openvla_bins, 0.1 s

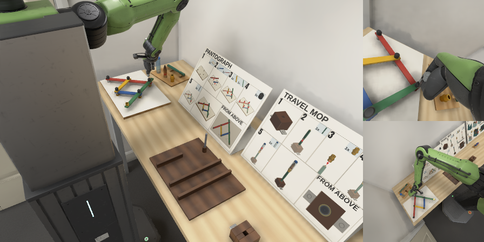R -172 -243 1346, 0 77 64, -27 -62 74, 0, tips 23 46 82, 17 49 125, 6 44 75, -10 39 70. Base. Camera 755, 0 -77 -64

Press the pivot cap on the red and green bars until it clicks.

128 128 128 128 128 128 0 128 128 128 128 128 128 128 128 128 128 128 128 128 128 128
